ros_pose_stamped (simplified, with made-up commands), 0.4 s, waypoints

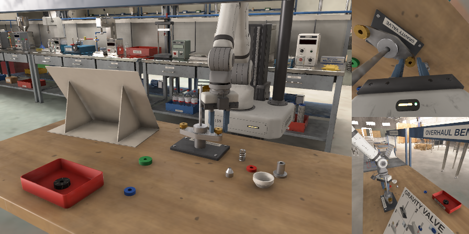R 456 80 90, 0 0 -100, -65 76 0, 35. Base. Camera 1275 421 420, -81 -50 -31, -52 85 -1
pose: {position: {x: 0.4560, y: 0.0799, z: 0.0898}, orientation: {x: -0.347, y: 0.938, z: 0.000, w: 0.002}}
gripper: {position: 0.0347}
base: {forward: 0.0000, left: 0.0000, turn_left: 0.000}

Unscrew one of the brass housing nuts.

pose: {position: {x: 0.4561, y: 0.0799, z: 0.0901}, orientation: {x: -0.349, y: 0.937, z: 0.000, w: 0.002}}
gripper: {position: 0.0000}
base: {forward: 0.0002, left: 0.0000, turn_left: 0.000}
